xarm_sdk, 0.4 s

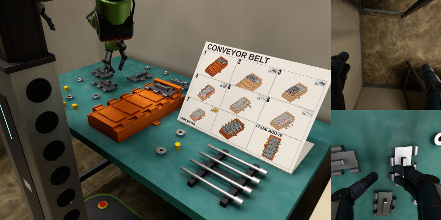R 364 196 924, -5 0 -100, -100 7 5, 27, tips 0 -23 145, 12 21 147, -12 21 147. L 292 727 1024, 0 0 -100, -100 0 0, 126, tips 0 75 145, 12 -74 147, -12 -74 147. Base. Camera -366 -756 1379, 65 58 -50, 67 -75 0
right.set_servo_cartesian([363.6, 196.0, 923.6, 176.9, 0.1, -93.9])
right.set_gripper_position(184)
right.move_thumb(0.0, -22.9, 145.2)
right.move_index(11.5, 21.4, 146.7)
right.move_middle(-11.5, 21.4, 146.7)
left.set_servo_cartesian([292.4, 726.5, 1023.6, 179.9, -0.1, -90.0])
left.set_gripper_position(850)
left.move_thumb(0.0, 75.2, 145.4)
left.move_index(11.5, -74.1, 146.5)
left.move_middle(-11.5, -74.1, 146.5)
base.move(0.0, 0.0, 0.0)

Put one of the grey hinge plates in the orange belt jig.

right.set_servo_cartesian([350.1, 198.9, 926.8, 177.5, 2.2, -93.9])
right.set_gripper_position(188)
right.move_thumb(0.0, -23.3, 145.2)
right.move_index(11.5, 21.8, 146.9)
right.move_middle(-11.5, 21.8, 146.9)
left.set_servo_cartesian([292.3, 726.4, 1023.7, 179.9, -0.1, -90.0])
base.move(-0.2, 0.0, 0.0)
